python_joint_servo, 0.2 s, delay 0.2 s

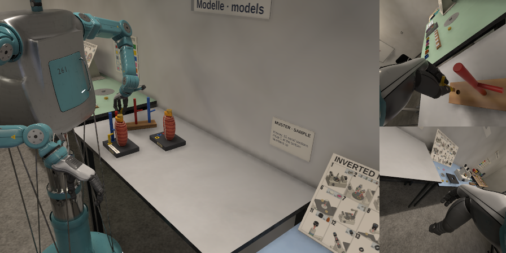R joints -17 58 -5 120 30 -53 36, 367 -370 176, 1 0 -100, 100 0 1, 65, tips 15 7 125, 21 87 126, 4 87 125. L joints 53 81 -116 117 -116 74 24, 88 454 99, 0 0 -100, 92 -40 0, 4, tips 15 -37 124, 21 -56 125, 3 -55 125. Torso joints 492. Base. Camera 851 -1048 750, -22 89 -41, 97 25 0
right.servo_j([-0.294, 1.013, -0.087, 2.097, 0.527, -0.922, 0.621])
right.gripper.move(0.065)
right.move_thumb(0.015, 0.007, 0.125)
right.move_index(0.021, 0.087, 0.126)
right.move_middle(0.004, 0.087, 0.125)
left.servo_j([0.933, 1.415, -2.026, 2.042, -2.026, 1.283, 0.427])
left.gripper.move(0.004)
left.move_thumb(0.015, -0.037, 0.124)
left.move_index(0.021, -0.056, 0.125)
left.move_middle(0.003, -0.055, 0.125)
torso.move(0.492)
base.move(0.000, 0.000, 0.000)

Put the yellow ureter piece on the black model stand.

right.servo_j([-0.293, 1.013, -0.087, 2.096, 0.527, -0.922, 0.620])
left.servo_j([0.939, 1.394, -2.021, 2.056, -2.044, 1.312, 0.426])
left.gripper.move(0.000)
left.move_thumb(0.015, -0.045, 0.122)
left.move_index(0.020, -0.051, 0.123)
left.move_middle(0.004, -0.052, 0.124)
